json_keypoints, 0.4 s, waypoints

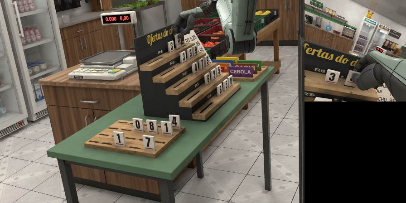R 432 -495 1066, 41 11 -90, 81 -49 31, 0, tips 24 65 141, 28 87 150, 7 40 110, -13 46 71. Base. Camera 19 1319 1391, 30 -90 -32, -95 -27 -13
{"arm": {"points": [382.1, -508.8, 1174.8, 423.5, -490.4, 1063.2, 439.8, -500.2, 1069.4], "thumb": [24.0, 64.8, 141.3], "index": [27.6, 87.2, 150.4], "middle": [7.2, 40.2, 110.3], "ring": [-13.4, 45.7, 71.0]}, "base": [0.0, 0.0, 0.000]}

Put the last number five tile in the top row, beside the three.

{"arm": {"points": [382.7, -508.7, 1172.1, 423.0, -489.5, 1060.3, 439.3, -499.3, 1066.3], "thumb": [19.8, 62.8, 142.0], "index": [27.5, 85.3, 150.1], "middle": [7.5, 41.0, 109.9], "ring": [-13.5, 46.1, 71.8]}, "base": [0.0, 0.1, 0.000]}
